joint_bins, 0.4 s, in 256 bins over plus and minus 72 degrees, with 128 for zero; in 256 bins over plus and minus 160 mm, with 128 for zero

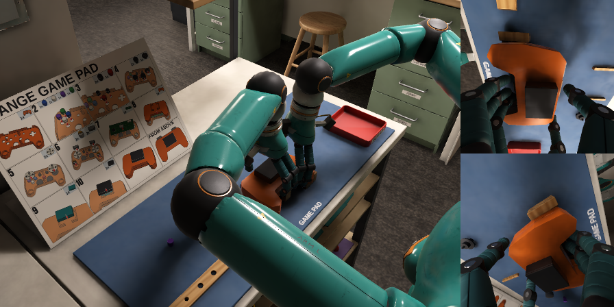R joints 117 66 -78 110 -81 79 101, 496 -118 50, 7 12 -99, -86 51 0, 90, tips 0 -54 145, 12 53 146, -12 53 146. L joints 127 38 -83 86 -74 81 73, 506 -46 67, 0 -10 -99, 100 -4 0, 85, tips 0 52 146, 12 -50 147, -12 -50 147. Torso joints 380. Base. Camera 147 525 720, 47 -58 -66, -78 -63 0

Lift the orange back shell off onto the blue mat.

127 128 128 128 127 127 128 171 128 133 128 128 124 128 128 124 128 127 128 128 128 127 127 128 163 128 123 128 128 131 128 128 131 128 128 128 128 128
